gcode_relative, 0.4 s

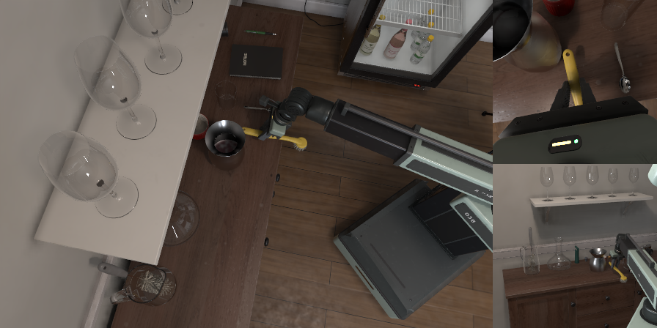R 489 -678 64, 26 -24 -93, -68 -73 0, 24. Camera 864 -254 1222, -21 -29 -93, -83 56 1

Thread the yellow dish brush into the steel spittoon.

G91 G1 X0.1 Y-0.1 Z39.0 A0.0 B0.0 C0.0 S0.0
